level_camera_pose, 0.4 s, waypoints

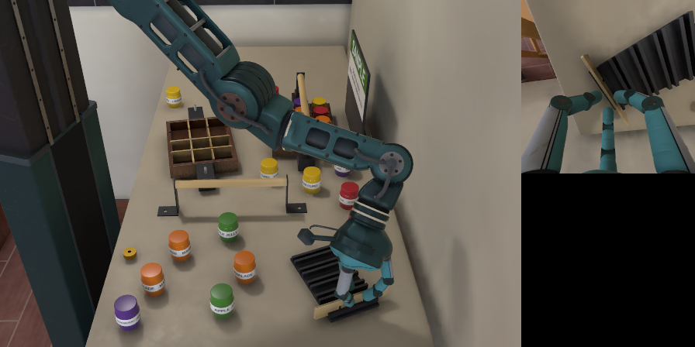R 159 742 669, 0 100 0, 61 0 79, 23, tips 0 -20 152, 17 10 152, -17 10 152. Base. Camera 1632, 0 59 81, 100 1 0
R540685417500600500561500579023t500500500i500500500m500500500 B500500500

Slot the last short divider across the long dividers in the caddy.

R540689417500600500561500579022
